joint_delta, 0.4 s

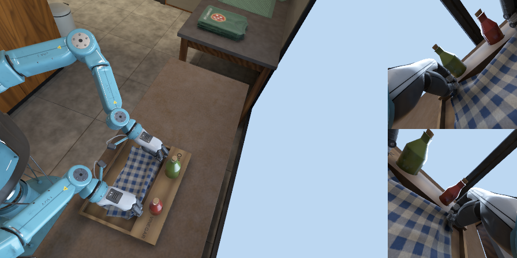R joints 110 5 -115 88 39 -76 109, 637 -4 51, 37 -5 -93, 92 -14 37, 0, tips 13 45 122, 17 56 124, 3 53 123. L joints -62 138 53 101 24 -38 97, 663 201 51, 37 -6 -93, -92 14 -38, 0, tips 14 -52 120, 21 -46 122, 3 -52 123. Torso joints 228. Base. Camera 749 -171 827, 2 58 -82, 97 18 15

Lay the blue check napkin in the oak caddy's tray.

R502501502516499487507505t502491502i504502501m501505502 L504491499518497491502503t501515504i500490503m501495502
